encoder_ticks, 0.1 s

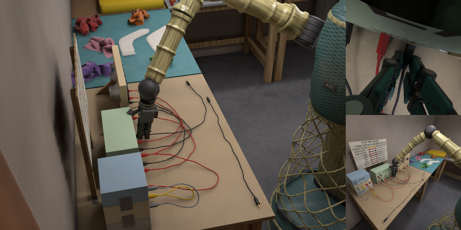R joints 126 30 10 90 -51 -35 45, 829 -444 44, 15 -8 -99, -41 -91 1, 13. Torso joints 621. Base. Camera 1555 804 1193, -47 -66 -59, -80 60 -3
3486,2395,2162,3071,1465,1647,2565,13,621,0,0,2048

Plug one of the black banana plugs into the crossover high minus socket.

3486,2388,2156,3067,1458,1661,2573,0,621,0,0,2048
